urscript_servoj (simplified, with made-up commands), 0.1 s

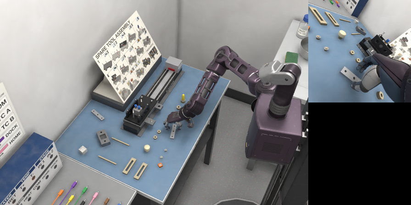R joints 73 57 -119 112 15 -50 95, 449 -212 881, 0 0 -100, 100 1 0, 33, tips 13 16 104, 20 62 105, 5 62 105, -8 34 56, -17 33 50. Torso joints 774. Base. Camera 265 920 2391, 16 -64 -75, -98 -22 -2
servoj([1.2812, 0.9884, -2.0737, 1.9632, 0.2600, -0.8729, 1.6665])
rq_move(152)
set_thumb([0.013, 0.016, 0.104])
set_index([0.020, 0.062, 0.105])
set_middle([0.005, 0.062, 0.105])
set_ring([-0.008, 0.034, 0.056])
set_little([-0.017, 0.033, 0.050])
set_torso([0.774])
set_base([0.000, 0.000, 0.0000])

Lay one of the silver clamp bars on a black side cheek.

servoj([1.2679, 0.9841, -2.0717, 1.9511, 0.2481, -0.8666, 1.6732])
set_thumb([0.013, 0.017, 0.104])
set_little([-0.018, 0.033, 0.049])
set_base([0.000, 0.000, 0.0001])
